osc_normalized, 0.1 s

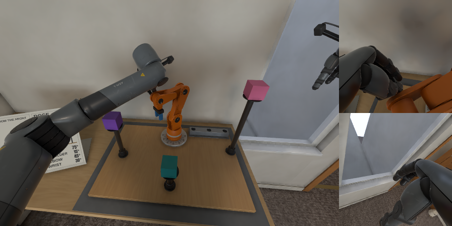R 598 -524 422, 7 5 -100, 58 -81 0, 80, tips 16 -2 124, 28 94 125, 6 95 125, -13 40 67. L 726 86 314, 14 -20 -97, -83 -55 0, 1, tips 17 -40 123, 24 -57 124, 6 -57 124, -13 -40 67. Base. Head 1 36. Camera 138 1 621, 81 1 -59, 1 -100 0

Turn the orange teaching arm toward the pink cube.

[0.000, 0.000, 0.000, 0.000, 0.000, 0.000, -0.66, 0.000, 0.000, 0.000, 0.000, 0.000, 0.000, 0.000, 0.000, 0.000, 0.000, 0.000, 0.000, -0.060, -0.020, 0.000, -0.038, -0.025, 0.031, 0.86, 0.000, 0.000, 0.000, 0.000, 0.000, 0.000, 0.000, 0.000, 0.000, 0.000, 0.000, 0.000, 0.000, 0.000, 0.000, 0.000, 0.000]
